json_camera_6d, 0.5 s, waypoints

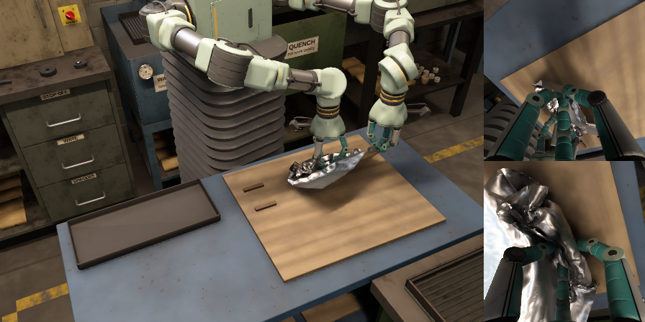R 240 -4 1355, 8 82 57, 61 -49 62, 35, tips 0 -24 146, 25 14 148, -22 9 146. L 379 -42 1292, 3 75 66, 43 58 -69, 0, tips 0 8 148, 4 -5 148, -4 -5 148. Camera 921, -4 -77 -64
{"right": {"position": [0.240, -0.004, 1.355], "rotation": [-0.788, -0.301, 0.537, 0.611, -0.489, 0.623], "gripper": 0.035, "thumb": [0.000, -0.024, 0.146], "index": [0.025, 0.014, 0.148], "middle": [-0.022, 0.009, 0.146]}, "left": {"position": [0.379, -0.042, 1.292], "rotation": [0.901, -0.302, 0.311, 0.433, 0.584, -0.687], "gripper": 0.000, "thumb": [0.000, 0.008, 0.148], "index": [0.004, -0.005, 0.148], "middle": [-0.004, -0.005, 0.148]}}

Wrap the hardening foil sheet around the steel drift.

{"right": {"position": [0.241, 0.002, 1.357], "rotation": [-0.794, -0.422, 0.438, 0.608, -0.558, 0.564], "gripper": 0.021, "thumb": [0.000, -0.023, 0.146], "index": [0.022, 0.013, 0.147], "middle": [-0.019, 0.011, 0.146]}, "left": {"position": [0.381, -0.062, 1.293], "rotation": [0.922, -0.272, 0.276, 0.386, 0.578, -0.719], "gripper": 0.043, "thumb": [0.000, -0.022, 0.128], "index": [-0.029, 0.017, 0.116], "middle": [0.029, 0.017, 0.116]}}
